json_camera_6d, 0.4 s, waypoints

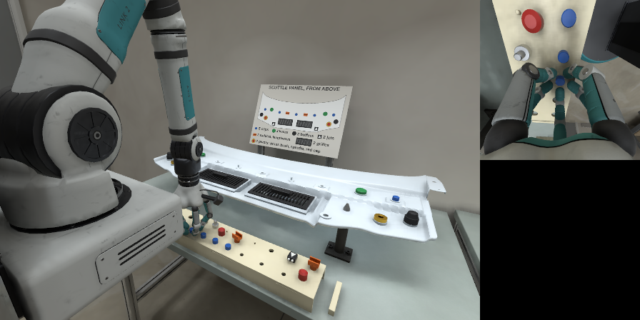R -146 205 704, -1 95 33, -99 5 -16, 27, tips 0 -22 146, 21 -7 147, 13 17 146, -13 17 147, -20 -6 147. Base. Camera 485, 1 -95 -33
{"arm": {"position": [-0.146, 0.205, 0.704], "rotation": [0.164, 0.323, -0.932, -0.986, 0.047, -0.157], "gripper": 0.027, "thumb": [0.000, -0.022, 0.146], "index": [0.021, -0.007, 0.147], "middle": [0.013, 0.017, 0.146], "ring": [-0.013, 0.017, 0.147], "little": [-0.020, -0.006, 0.147]}, "base": [0.000, 0.000, 0.000]}

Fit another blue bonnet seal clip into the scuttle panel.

{"arm": {"position": [-0.147, 0.205, 0.705], "rotation": [0.164, 0.323, -0.932, -0.986, 0.047, -0.158], "gripper": 0.015, "thumb": [0.000, -0.015, 0.146], "index": [0.014, -0.004, 0.147], "middle": [0.009, 0.012, 0.147], "ring": [-0.008, 0.011, 0.147], "little": [-0.013, -0.004, 0.147]}, "base": [0.000, 0.000, 0.000]}
